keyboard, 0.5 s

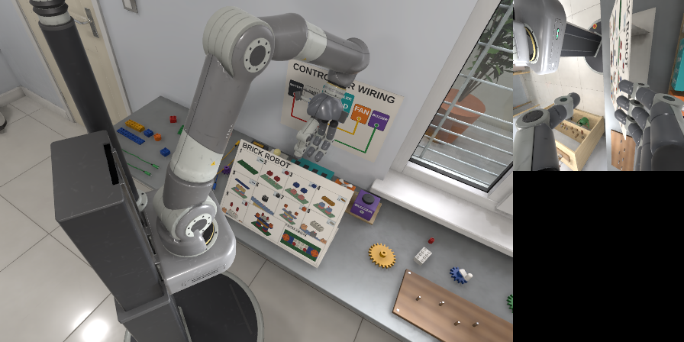R 176 629 670, -32 87 -38, 56 49 67, 65, tips 0 -45 176, 30 43 178, 0 43 178, -30 43 178. Base. Camera 992, 3 73 68, 100 -5 0

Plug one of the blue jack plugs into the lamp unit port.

> d1 r1 x1 B 21 1 5.4
